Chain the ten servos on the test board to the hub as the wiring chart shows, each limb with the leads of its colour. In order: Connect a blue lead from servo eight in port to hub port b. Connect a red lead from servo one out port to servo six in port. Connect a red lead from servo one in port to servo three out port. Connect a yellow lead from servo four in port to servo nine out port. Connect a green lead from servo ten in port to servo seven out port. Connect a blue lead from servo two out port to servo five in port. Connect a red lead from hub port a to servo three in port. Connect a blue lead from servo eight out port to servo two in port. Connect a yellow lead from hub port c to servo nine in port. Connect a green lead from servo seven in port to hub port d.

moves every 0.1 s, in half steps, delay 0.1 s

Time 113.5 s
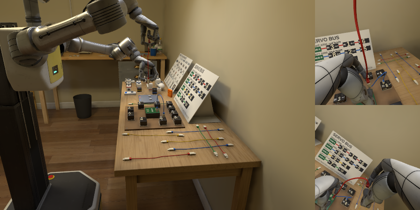C520 R492526533500600500599500513000t518540622i519563623m507549568r488547560e461493442 L490574547505588454402495480016t516472622i518427623m507453580r489457571e429547647

Rt502526487
Rt502526486 Lt501496500i501504500
Rt502526486 Lt501496500i501504500
Rt502526486 Lt501496500i501504500
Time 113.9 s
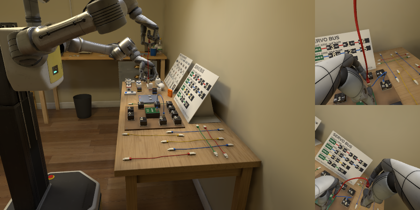C520 R492526533500600500599500513000t518540622i519563623m507549568r488547560e461493442 L490574547505588454402495480009t517468622i518431623m507453580r489457571e429547647

Rt502526487 Lt501496500i500504500
Rt502526487 Lt501496500i500504500
Rt502526486 Lt501496500i500504500
Rt502526486 Lt500496500i500505500
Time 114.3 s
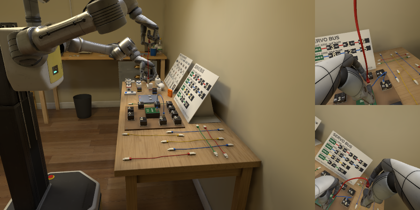C520 R492526533500600500599500513000t518540622i519563623m507549568r488547560e461493442 L490574547505588454402495480002t517463622i519436624m507453580r489457571e429547647

Rt502526486 Lt500495498i501506497m500500499r500500499
Rt501526486 Lt501485494i503515491m500500497r500500497
Rt501526486 Lt502476488i505523484m500500496r500500497
Rt501526486 Lt503475488i505523485r500500497
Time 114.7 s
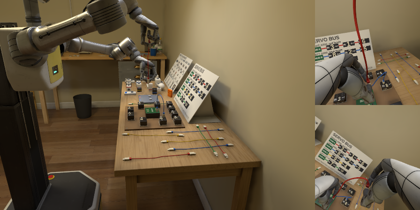C520 R492526533500600500599500513000t518540622i519563623m507549568r488547560e461493442 L490574547505588454402495480000t518461622i519438623m507453578r489457569e429547647

Rt501526486 Lt503474488i505524485m500500497r500500497
Rt501526486 Lt503474488m500500497r500500497
Rt501526486 Lt503474488m500500497r500500497
Rt501526486 Lt503474488m500500497r500499497
